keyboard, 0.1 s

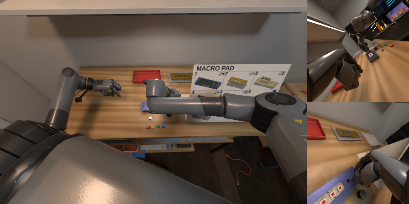R 87 552 373, 0 100 0, 84 0 54, 16, tips 17 31 124, 25 64 125, 6 64 125, -13 40 67. L -195 528 406, 53 85 6, -84 53 -10, 0, tips 23 -44 81, 23 -47 124, 6 -44 75, -13 -41 67. Head 22 56. Camera 594, 0 83 56, 100 0 0

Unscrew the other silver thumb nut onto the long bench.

R> x10
